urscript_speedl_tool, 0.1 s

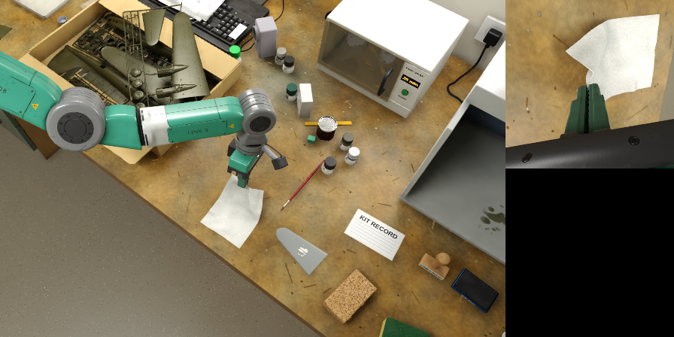R -9 989 509, -12 97 -22, -43 -25 -87, 2. Camera 1048, 1 88 48, 100 -1 0

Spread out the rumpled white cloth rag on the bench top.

speedl(in_tool([0.005, -0.053, 0.093, 0.00, 0.00, 0.00]), a=5)
rq_move(253)
